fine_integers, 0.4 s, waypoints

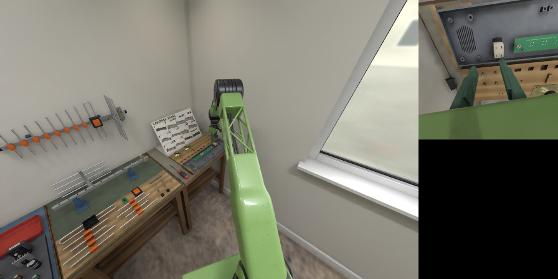R 1003 -161 56, 0 0 -100, -67 75 0, 44. Base. Camera 26 170 760, 79 -23 -56, -28 -96 0
100298,-16084,5609,11185,-29320,-36,4406,0,0,0

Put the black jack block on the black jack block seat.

109195,-17550,5815,16475,-26678,-45,5218,0,3,0
